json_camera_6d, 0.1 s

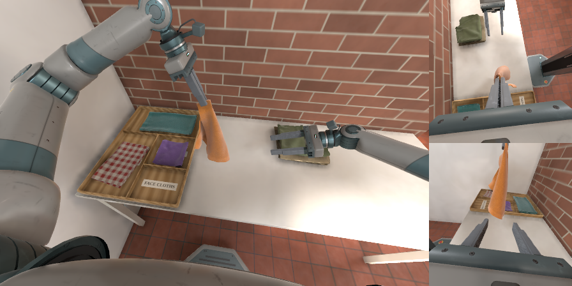R 252 7 660, -89 11 44, 21 -75 63, 70. L -39 -145 538, 37 63 68, -14 76 -63, 3. Base. Head 8 50. Camera 1576, 0 -64 -77
{"right": {"position": [0.252, 0.007, 0.660], "rotation": [-0.398, -0.650, -0.647, 0.210, -0.752, 0.625], "gripper": 0.070}, "left": {"position": [-0.039, -0.145, 0.538], "rotation": [0.918, -0.142, -0.371, -0.137, 0.763, -0.632], "gripper": 0.003}, "base": [0.000, 0.000, 0.000], "head": [0.138, 0.872]}

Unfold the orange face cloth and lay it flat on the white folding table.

{"right": {"position": [0.252, 0.007, 0.660], "rotation": [-0.399, -0.650, -0.647, 0.209, -0.751, 0.626], "gripper": 0.070}, "left": {"position": [-0.039, -0.145, 0.538], "rotation": [0.918, -0.141, -0.371, -0.137, 0.764, -0.631], "gripper": 0.000}, "base": [0.000, 0.000, 0.000], "head": [0.137, 0.872]}
